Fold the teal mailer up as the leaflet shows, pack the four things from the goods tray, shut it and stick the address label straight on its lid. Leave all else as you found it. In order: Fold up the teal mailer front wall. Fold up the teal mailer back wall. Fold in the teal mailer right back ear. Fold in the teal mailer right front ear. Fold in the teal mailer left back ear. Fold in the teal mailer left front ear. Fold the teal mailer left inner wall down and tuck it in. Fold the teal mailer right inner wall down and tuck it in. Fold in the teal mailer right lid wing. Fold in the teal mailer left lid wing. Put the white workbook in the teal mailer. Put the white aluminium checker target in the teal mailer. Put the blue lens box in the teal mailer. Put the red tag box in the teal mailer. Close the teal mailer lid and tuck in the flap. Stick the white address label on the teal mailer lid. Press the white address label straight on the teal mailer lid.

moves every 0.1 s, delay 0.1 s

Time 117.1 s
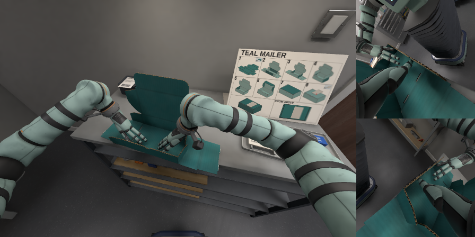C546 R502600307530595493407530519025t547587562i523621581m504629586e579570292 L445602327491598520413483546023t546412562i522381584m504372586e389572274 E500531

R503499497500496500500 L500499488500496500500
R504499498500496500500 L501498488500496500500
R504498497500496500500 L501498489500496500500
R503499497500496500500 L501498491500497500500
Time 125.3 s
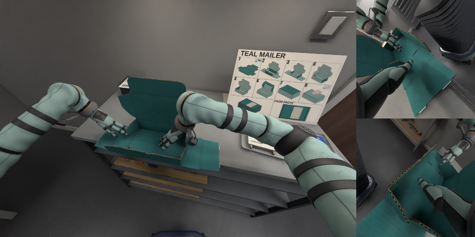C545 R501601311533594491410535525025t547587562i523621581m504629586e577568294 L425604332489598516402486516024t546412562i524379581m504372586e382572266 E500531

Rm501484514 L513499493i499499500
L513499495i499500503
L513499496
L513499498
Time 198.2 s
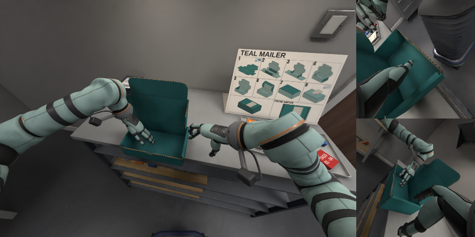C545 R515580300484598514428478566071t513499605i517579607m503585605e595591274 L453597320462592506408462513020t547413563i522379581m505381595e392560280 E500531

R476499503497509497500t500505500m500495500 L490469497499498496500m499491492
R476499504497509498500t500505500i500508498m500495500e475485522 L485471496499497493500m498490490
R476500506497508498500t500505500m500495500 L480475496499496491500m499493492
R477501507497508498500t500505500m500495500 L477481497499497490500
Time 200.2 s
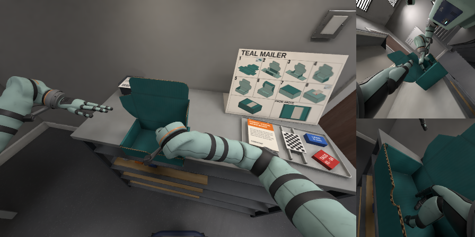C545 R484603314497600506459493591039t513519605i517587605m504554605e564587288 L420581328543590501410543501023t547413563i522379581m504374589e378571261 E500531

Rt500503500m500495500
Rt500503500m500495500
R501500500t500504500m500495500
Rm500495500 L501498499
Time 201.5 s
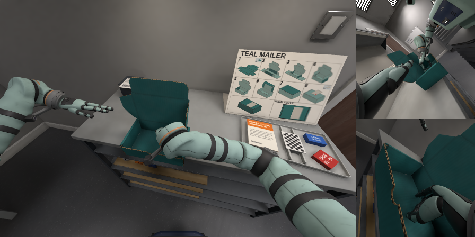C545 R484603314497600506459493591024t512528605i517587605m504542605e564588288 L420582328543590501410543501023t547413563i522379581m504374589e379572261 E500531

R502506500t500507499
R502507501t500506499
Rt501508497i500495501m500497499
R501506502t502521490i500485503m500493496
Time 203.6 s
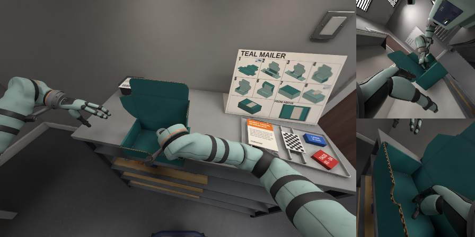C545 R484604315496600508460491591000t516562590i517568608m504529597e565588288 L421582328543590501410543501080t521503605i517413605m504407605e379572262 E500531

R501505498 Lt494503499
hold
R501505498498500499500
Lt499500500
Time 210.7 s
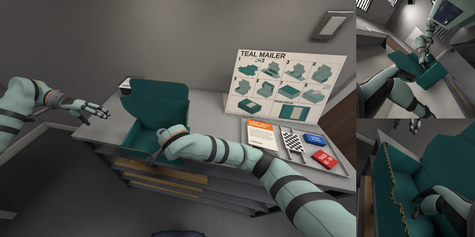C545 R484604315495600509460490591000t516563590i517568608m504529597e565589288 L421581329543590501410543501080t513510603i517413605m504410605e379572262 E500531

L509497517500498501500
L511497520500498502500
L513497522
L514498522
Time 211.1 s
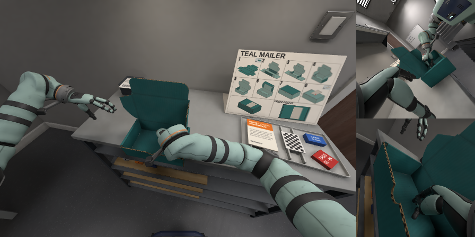C545 R484604315495600509460490591000t516563590i517568608m504529597e565589288 L424581337542591501409542499080t513510603i517413605m504410605e383571268 E500531

L515498520501499501500
L517498518
L520498511
L523498503
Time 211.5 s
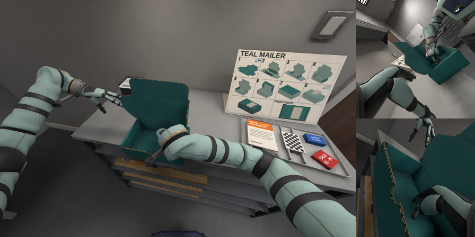C545 R484604315495600509460490591000t516563590i517568608m504529597e564589288 L431580346541591502409541498080t513510603i517413605m504410605e391569277 E500531

L519499498
L512499496
L506499497
hold
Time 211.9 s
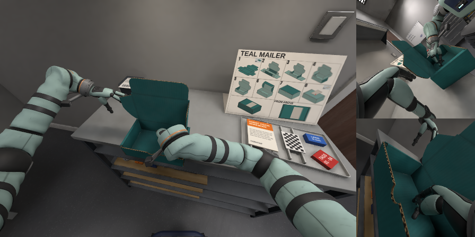C545 R484604315495600509460490591000t516563590i517568608m504529597e564589288 L438581345541591502409541498080t513510603i517413605m504410605e392571278 E500531

hold
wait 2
L503499496
L504499493
L502499490500500499500
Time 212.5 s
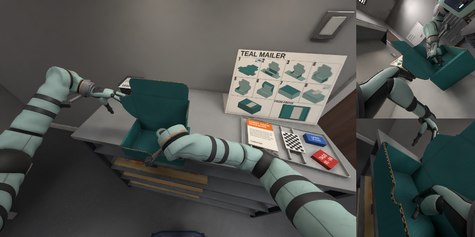C545 R484604315495600509460490591000t516563590i517568608m504529597e564589288 L439581344541591502409541498080t513510603i517413605m504410605e392572277 E500531

L500499488i501497499
L498500487
L497500486500500499500i501496499
L498500486
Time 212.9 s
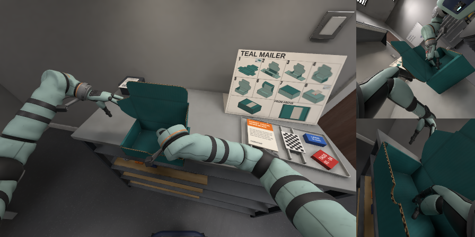C545 R484604315495600508460490591000t516563590i517568608m504529597e564589288 L438581339542591502409542498080t513510603i518412605m504410605e389574273 E500531

L498500487
L499501487500501498500
L501502486
L501502486500500498500i503499500
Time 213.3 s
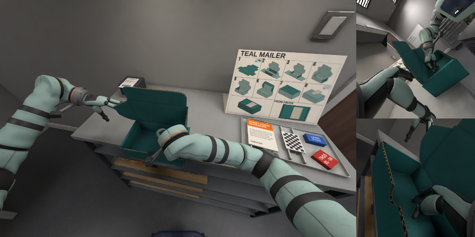C545 R484604315495600508460490591000t516562590i517567608m504529597e564589288 L437582334544590503410544498080t513510603i516410604m504410605e385576268 E500531

L501502486500500498500
R502506499t501507495i500479493 L504501487500500498500
L507499488500499498500
Ri499481494 L510499489500498498500i505498499
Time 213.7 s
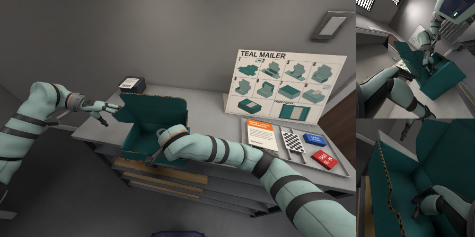C545 R484604315495600508460491591000t516562590i518563606m504529597e565589288 L438583328547588504412547496080t513510603i516412604m504410605e383579263 E500531

Rt501507495i499484496 L512499490500497498500i505497499
L514498492500496498500
L514496494500495498500i505494498
R501506500 L514496497500495499500i504493498
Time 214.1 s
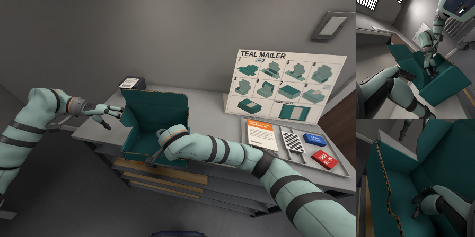C545 R484604315496600508460491591000t516563590i518563605m504529598e565589288 L443582325549587507414550490080t513510603i518414605m504410605e381582259 E500531

L514496499500495499500i503493497
L515496500500495498500
L515497501501495498500i500495498
L515498502501495499500i499497499m500495500
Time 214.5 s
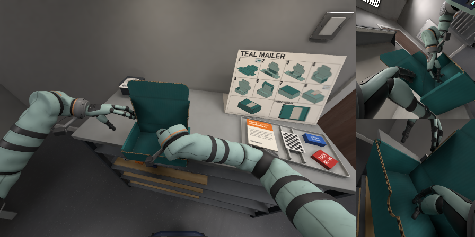C545 R484605315496600508460491591000t516563590i518563605m504529598e565589288 L448581325551585511416552483080t513510603i521408603m503415606e382584258 E500531

L513498502500496499500i498501501m500493499
L510498501500497499500i497504502m500492499
L508499501500497499500m501491499
hold
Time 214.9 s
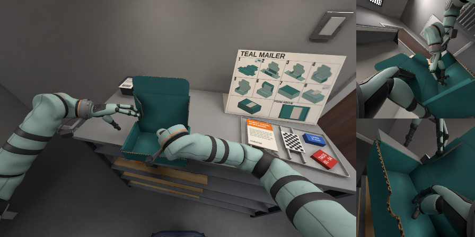C545 R484604315495600508460491591000t516563590i518563605m504529598e565589288 L452580325552584515418554478080t513510603i519409604m503414606e382586257 E500531

L503499501m500491499
Lm500492498
Lm500492498
Lm500492498
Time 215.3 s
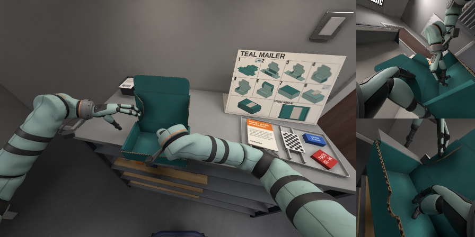C545 R484604315495600508460491591000t516563590i518563605m504529598e565589288 L453580325552584515419554478080t513510603i518410604m504411606e383586257 E500531

hold
L505499501
L507499501m499493498
L508500501
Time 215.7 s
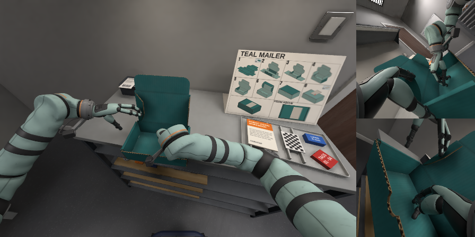C545 R484605315496600508460491591000t516563590i518563605m504529598e565589288 L454580325552584515419554478080t513510603i518410604m504411605e383587258 E500531

L508500501
Lm500491499
hold
hold
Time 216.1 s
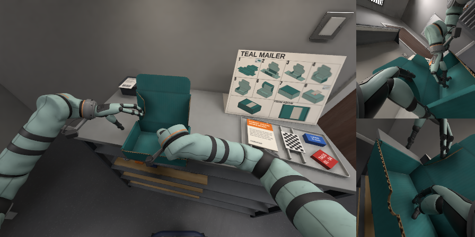C545 R484605315496600508460491591000t516563590i517563605m504529598e565589288 L455580326552584515419554478080t513510603i518410604m503411605e383587258 E500531

L499501499
L494501497500500502500
L489500496499500503500
L485499495499500503500m500496499
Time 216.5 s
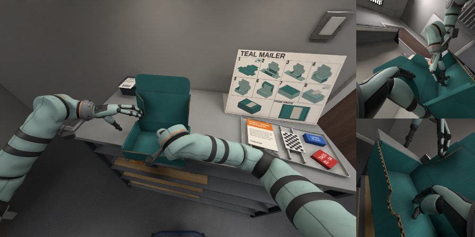C545 R484604315495600508460491591000t516563590i518563605m504529598e565589288 L453580324551585515418553478080t513510603i518410604m504406605e382587257 E500531

L484499495499501503500m500499499
L484500495499501503500
L483500496499501503500m499502500
L483499496499502503500m499504501
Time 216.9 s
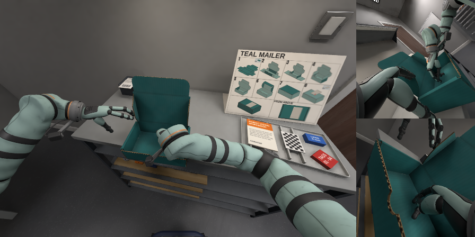C545 R484604315495600508460491591000t516563590i518563605m504529598e564589288 L445580322548587514416550478080t513510603i518410604m504404604e379584253 E500531

L483499496499502504500m500505501
L483499496499501504500m500505501
L484499497499499504500
L484499497498499504500
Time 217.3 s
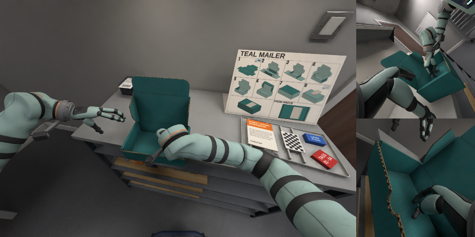C545 R484604315495600508460491591000t516563590i518563605m504529598e564589288 L437581320544589512413545479080t513510603i518410604m503410605e375580250 E500531

L485499497498499504500
L487499498499499504500
L490499498500499503500
L492499498500499502500
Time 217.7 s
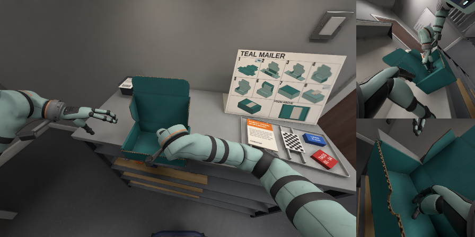C545 R484604315495600508460491591000t516563590i518563605m504529598e564589288 L430581319538592511411540476080t513510603i518410604m503410605e373576248 E500531

L496499499
hold
hold
R501499499499503499500t501506496m500501501
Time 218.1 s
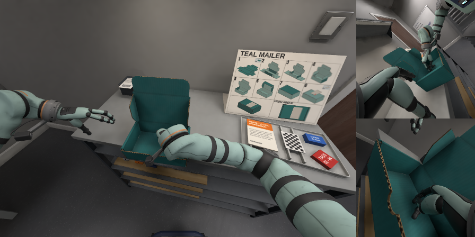C545 R484604315495600508460491591000t516563590i518563605m504529598e565589288 L429581319537592511411539476080t513510603i518410604m503410605e372575246 E500531

R501498499497505498500t499490507i499493501m499514507
R500495499496508498500t497459517i499511503m498540511
R501492499497510499500t497431513i500525500m499553507
R501493499498511499500i500525497
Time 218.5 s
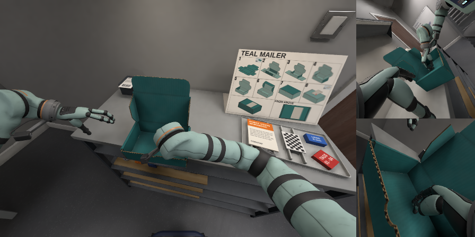C545 R484603314498600505469495595007t514542603i517569608m503554608e562588288 L429581319537592511411539476080t513510603i518410604m503410605e372575246 E500531

R500495499498511499500t500460497
R499497498499510500500t500482496m501511497
R499498498499510500500
R498498498499511500500
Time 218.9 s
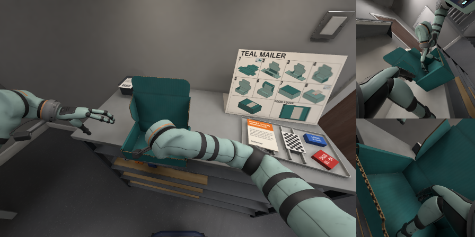C545 R484602314499600502485497599081t513491604i517589604m503587606e557586289 L429581318537592511411539476080t513510603i518410604m503410605e372575246 E500531

R498498499499511500500e491489505
R498498498499510500500e494483508
R498498498499509500500
R499498498500507500500e495486506
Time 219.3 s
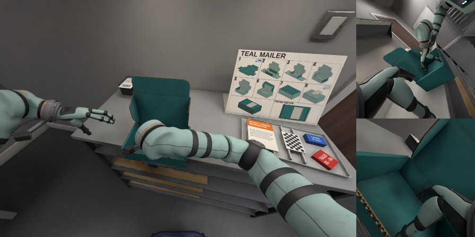C545 R483602314499600501501499600081t513489603i517589604m504590605e553582291 L429581319537592511411539476080t513510603i518410604m503410605e372575246 E500531

R499498498500505500500
hold
hold
hold
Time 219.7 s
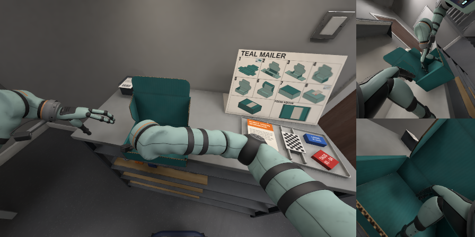C545 R482602314499600501507499600081t513489603i517589604m504590605e552577293 L429581318537592511411539476080t513510603i518410604m503410605e372575246 E500531

hold
hold
R502498497
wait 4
R502499502e501495502
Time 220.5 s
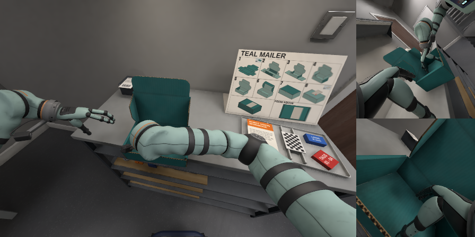C545 R482601313499600501507499600081t513489603i517589604m504590605e552577293 L429581318537592511411539476080t513510603i518410604m503410605e372575246 E500531

R502498506500501500500
R503498508e502495502
R503498510
R503498511500501500500
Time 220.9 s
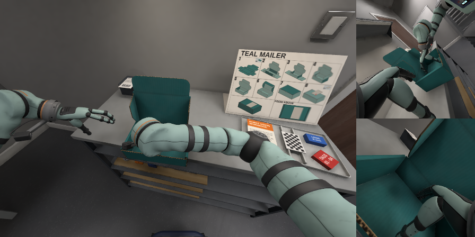C545 R483602316500600501508499600081t513489603i517589604m504589605e553574294 L429581318537592511411539476080t513510603i518410604m503410605e372575246 E500531

R503499511
R504499511
R504498512500501500500
R503498512
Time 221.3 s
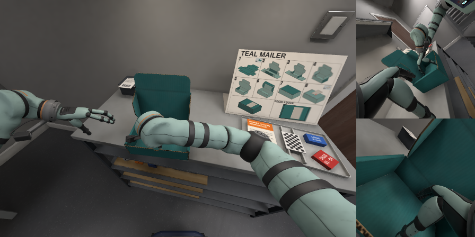C545 R484602321500600500508500600081t513489603i517589604m504589605e554575294 L429581318537592511411539476080t513510603i518410604m503410605e372575246 E500531

R503498511
R503498509501501501500
R503498509m499500500
R503498507
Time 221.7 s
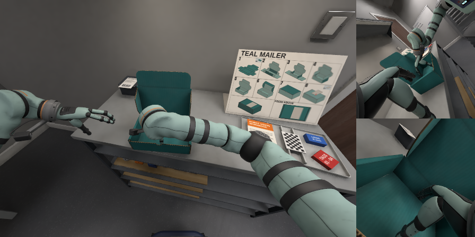C545 R485601327499600500510500600081t513489603i517589604m504589605e554575294 L429581318537592511411539476080t513510603i518410604m503410605e372575246 E500531

R502498504
R502498502
Rm500501500
hold
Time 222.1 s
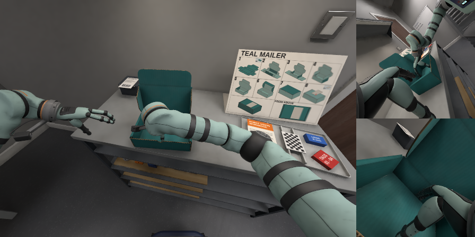C545 R485601330499600500510500599081t513489603i517589604m503589605e554575294 L429581318537592511411539476080t513510603i518410604m503410605e372575245 E500531

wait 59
R501497498
R502488495500497500500
R503477492500493500500
R505468490500489500500
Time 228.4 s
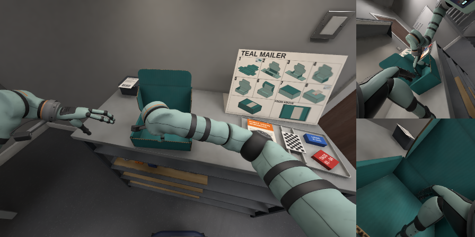C545 R486599329499600501508499600081t513489603i517589604m503590605e555574294 L429581318537592511411539476080t513510603i518410604m503410605e372575245 E500531

R507464488500487500500
R508470486499486499500
R510479485498485499500
R513485484498485500500
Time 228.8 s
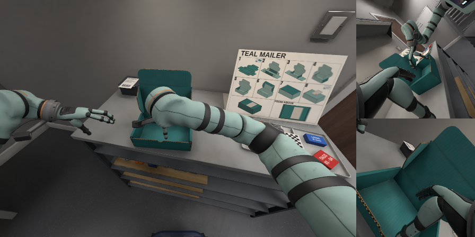C545 R488586324500600500489500599081t513489603i517589604m503590605e560567296 L429581318537592511411539476080t513510603i518410604m503410605e372575246 E500531

R515488482498486499500
R518491480497486499500e518505496
R520493480497485499500
R523493484497485499500
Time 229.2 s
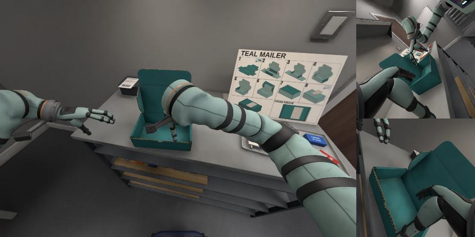C545 R494581317501600498467502594081t513489603i517589604m503590605e568568296 L429581319537592511411539476080t513510603i518410604m503410605e372575245 E500531

R525494488497486499500
R526494492498486499500e521512491
R528493495498485499500
R533493498499485499500
